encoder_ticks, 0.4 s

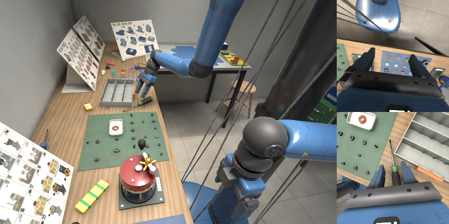R joints 65 2 82 30 -87 82, 331 -487 81, 43 25 -87, 51 -86 1, 45. L joints -10 -47 141 0 -94 10, 159 202 192, 0 0 -100, 0 100 0, 94. Torso joints 845. Base. Camera 407 399 645, -22 -76 -61, -97 21 9
2785,2071,2979,2389,1058,2984,45,1934,1515,3649,2048,979,2162,94,845,0,0,2048

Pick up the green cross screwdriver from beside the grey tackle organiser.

2780,2091,2886,2391,1120,2954,45,1935,1515,3649,2048,980,2161,94,845,0,0,2048
